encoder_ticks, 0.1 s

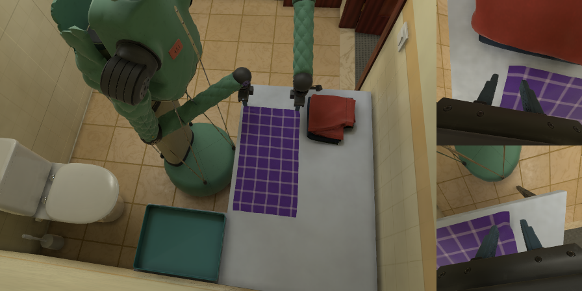R joints -13 -1 -48 116 -12 -104 32, 332 144 65, 4 1 -100, -19 98 0, 42. L joints 63 45 -106 109 58 -65 -95, 589 190 64, 0 1 -100, 20 -98 -1, 42. Torso joints 946. Base. Camera 645 -664 1547, -23 33 -92, 94 33 -11
1896,2037,1502,3363,1907,863,2415,42,2770,2564,839,3288,2705,1303,970,42,946,0,0,2048

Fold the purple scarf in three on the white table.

1896,2037,1504,3359,1909,867,2415,42,2767,2562,839,3285,2703,1305,970,42,946,0,0,2048
